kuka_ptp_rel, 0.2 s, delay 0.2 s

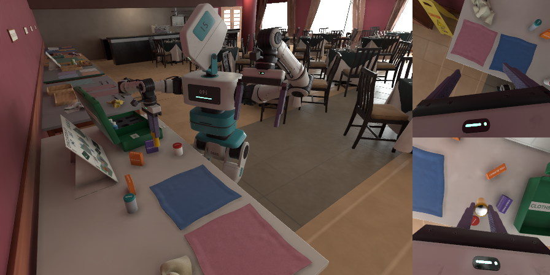R joints 97 42 -79 113 101 -102 95, 397 -161 967, 0 0 -100, -38 -93 0, 39. L joints 129 57 -87 78 -83 112 -157, 486 401 1188, 31 0 -95, 0 -100 0, 128. Torso joints 302. Base. Camera 1168 597 1500, -76 -44 -48, -48 87 -3

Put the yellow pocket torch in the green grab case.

R: PTP_REL {A1 1.50, A2 8.17, A3 -0.41, A4 2.98, A5 1.28, A6 -0.94, A7 -2.71}
R: GRIP(33.8)
L: PTP_REL {A1 -0.04, A2 0.00, A3 -0.02, A4 -0.15, A5 -0.03, A6 -0.03, A7 -0.14}
